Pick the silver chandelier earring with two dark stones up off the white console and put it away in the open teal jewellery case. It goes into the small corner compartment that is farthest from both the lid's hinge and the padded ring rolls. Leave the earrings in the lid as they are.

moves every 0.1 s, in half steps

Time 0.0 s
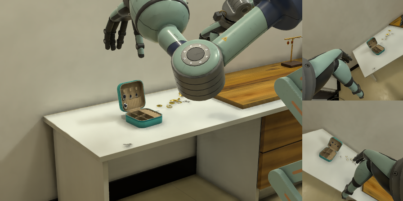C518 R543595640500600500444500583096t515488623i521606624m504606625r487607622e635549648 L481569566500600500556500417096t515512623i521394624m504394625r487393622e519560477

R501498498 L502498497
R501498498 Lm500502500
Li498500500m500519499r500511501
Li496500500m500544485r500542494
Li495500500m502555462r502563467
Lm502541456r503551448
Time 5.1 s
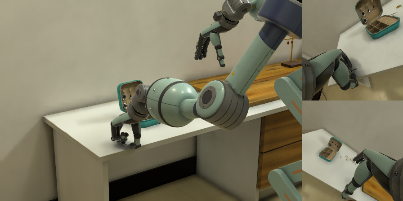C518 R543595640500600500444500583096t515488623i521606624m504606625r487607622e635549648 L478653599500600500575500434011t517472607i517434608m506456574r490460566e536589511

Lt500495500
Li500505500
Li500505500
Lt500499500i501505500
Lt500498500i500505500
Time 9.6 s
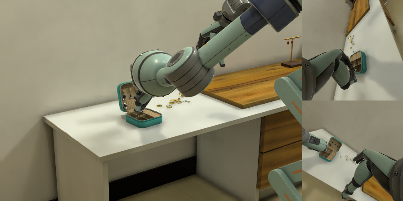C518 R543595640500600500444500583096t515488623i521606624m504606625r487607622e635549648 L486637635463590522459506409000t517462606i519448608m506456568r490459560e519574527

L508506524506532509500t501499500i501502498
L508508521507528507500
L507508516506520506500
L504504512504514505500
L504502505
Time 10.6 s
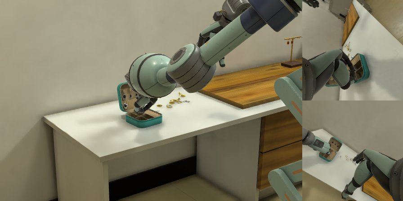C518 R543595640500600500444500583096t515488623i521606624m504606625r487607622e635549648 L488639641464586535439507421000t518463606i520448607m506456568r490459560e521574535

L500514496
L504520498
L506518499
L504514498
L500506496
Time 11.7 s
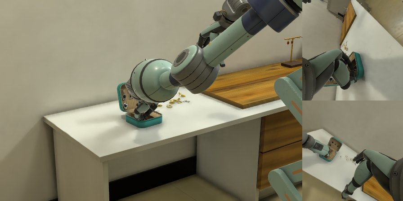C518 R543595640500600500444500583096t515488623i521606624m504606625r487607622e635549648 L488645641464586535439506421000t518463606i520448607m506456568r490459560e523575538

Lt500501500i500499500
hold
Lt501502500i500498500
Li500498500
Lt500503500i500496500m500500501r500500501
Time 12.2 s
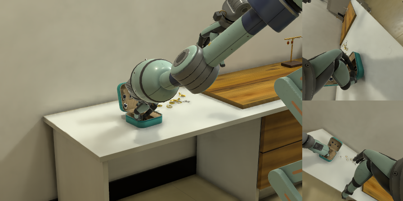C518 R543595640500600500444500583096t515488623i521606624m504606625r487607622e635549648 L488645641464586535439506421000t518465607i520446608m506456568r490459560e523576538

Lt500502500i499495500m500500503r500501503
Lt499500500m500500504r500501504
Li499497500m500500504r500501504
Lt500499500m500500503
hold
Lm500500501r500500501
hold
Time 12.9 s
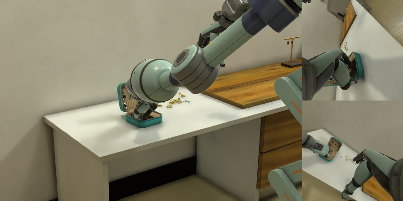C518 R543595640500600500444500583096t515488623i521606624m504606625r487607622e635549648 L488645641464586535439506421002t518465607i519441608m506457574r490460565e523576538

L502492497
L501486498
L501474498498500496500
L502460497492500490500
L503446495483498485500
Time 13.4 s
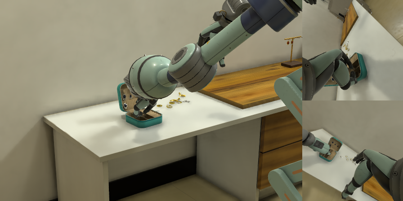C518 R543595640500600500444500583096t515488623i521606624m504606625r487607622e635549648 L488641641467588533439506421002t518465607i519441608m506457574r490460566e521574537

L504436493479498477500
L505432492475498472500
L506432487473498471500
L507432485473498471500
L511436483475500472500
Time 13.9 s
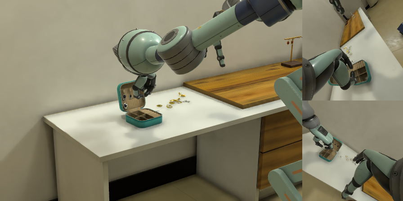C518 R543595640500600500444500583096t515488623i521606624m504606625r487607622e635549648 L489625638488599512441502419002t518465607i519441608m506457574r490460566e515563542

L512450484479500477500
L511466486485500486500
L508480491491500492500
L504490493
hold
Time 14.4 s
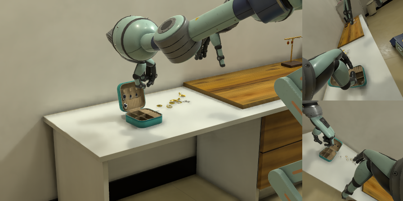C518 R543595640500600500444500583096t515488623i521606624m504606625r487607622e635549648 L491618636500600500441500419002t518465607i519441608m506457574r490460566e513559546

hold
hold
hold
hold
hold
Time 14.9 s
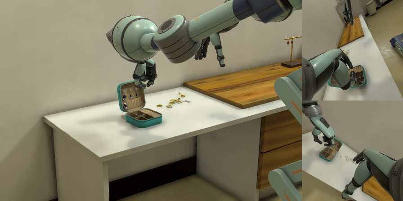C518 R543595640500600500444500583096t515488623i521606624m504606625r487607622e635549648 L491618636500600500441500419002t518465607i519441608m506457574r490460566e513559546

hold
hold
hold
hold
hold
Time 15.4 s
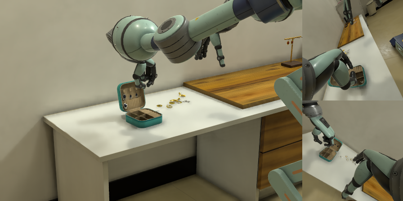C518 R543595640500600500444500583096t515488623i521606624m504606625r487607622e635549648 L491618636500600500441500419002t518465607i519441608m506457574r490460566e513559546

done
